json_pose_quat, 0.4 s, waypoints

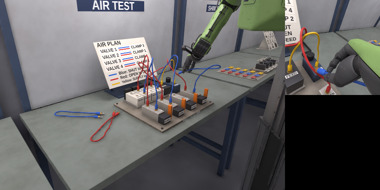R 203 -514 1044, 28 -21 -94, -19 -97 16, 0, tips 20 38 124, 21 57 126, 6 33 91, -11 41 110. Base. Camera 387 609 1361, 5 -92 -39, -100 -6 0
{"arm": {"position": [0.203, -0.514, 1.044], "rotation": [0.094, 0.981, -0.081, 0.152], "gripper": 0.000, "thumb": [0.020, 0.038, 0.124], "index": [0.021, 0.057, 0.126], "middle": [0.006, 0.033, 0.091], "ring": [-0.011, 0.041, 0.110]}, "base": [0.000, 0.000, 0.000]}

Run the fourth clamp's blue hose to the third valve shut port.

{"arm": {"position": [0.202, -0.512, 1.045], "rotation": [0.090, 0.980, -0.086, 0.153], "thumb": [0.021, 0.044, 0.123], "index": [0.021, 0.050, 0.123], "ring": [-0.011, 0.040, 0.109]}}
